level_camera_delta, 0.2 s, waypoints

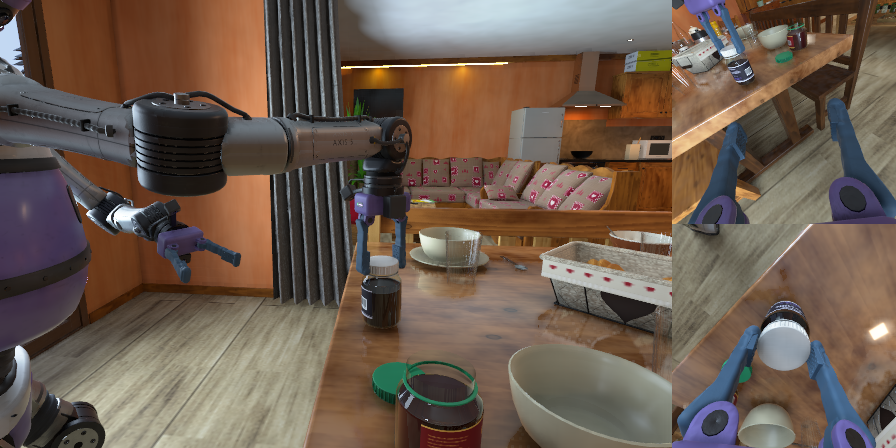R 79 200 629, 0 100 0, 89 0 46, 58. L -242 230 699, 77 31 -56, -59 0 -81, 100. Camera 317, 0 21 98, 100 0 0

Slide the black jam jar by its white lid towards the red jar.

R499503500500500500490 L500500500
